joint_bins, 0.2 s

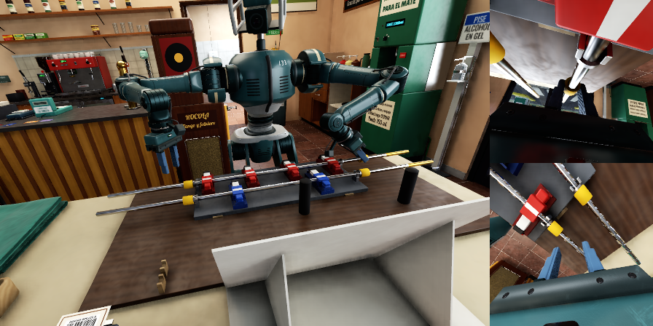R joints 103 84 -107 116 -91 86 -26, 368 -400 135, 1 -1 -100, 84 -54 1, 41. L joints 82 44 -111 119 -116 112 -11, 355 298 58, 1 67 -74, -100 0 -1, 25. Torso joints 381. Base. Camera 1056 -256 438, -90 13 -43, 18 98 -7

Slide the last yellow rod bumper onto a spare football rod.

128 128 128 128 128 129 128 96 142 100 114 121 151 120 148 0 127 128 128 128
